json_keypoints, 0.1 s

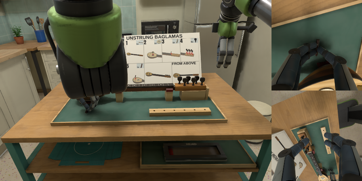R 520 -116 1097, 0 0 -100, -98 19 0, 40, tips 0 -29 146, 12 28 147, -12 28 147. L 516 405 917, 0 0 -100, 31 95 0, 0, tips 0 10 146, 12 -8 147, -12 -8 147. Base. Camera -102 162 1289, 90 6 -44, 4 -100 -5
{"right": {"points": [519.7, -115.2, 1216.7, 549.5, -121.4, 1096.7, 490.4, -109.7, 1096.6], "thumb": [0.0, -29.2, 145.6], "index": [11.5, 28.1, 146.6], "middle": [-11.5, 28.1, 146.6]}, "left": {"points": [516.0, 404.8, 1037.4, 518.9, 414.3, 917.4, 512.7, 394.8, 917.5], "thumb": [0.0, 9.6, 145.5], "index": [11.5, -8.0, 147.3], "middle": [-11.5, -7.8, 147.4]}, "base": [0.0, 0.0, 0.000]}

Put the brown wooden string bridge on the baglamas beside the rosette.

{"right": {"points": [519.8, -115.2, 1216.6, 549.7, -121.4, 1096.7, 490.3, -109.6, 1096.5], "thumb": [0.0, -29.6, 145.5], "index": [11.5, 28.3, 146.5], "middle": [-11.5, 27.6, 146.5]}, "left": {"points": [516.1, 404.5, 1040.0, 519.0, 413.7, 920.0, 512.8, 394.7, 920.0], "thumb": [0.0, 4.2, 143.5], "index": [11.5, -3.5, 145.7], "middle": [-11.5, -3.2, 145.7]}, "base": [0.1, 0.1, 0.000]}
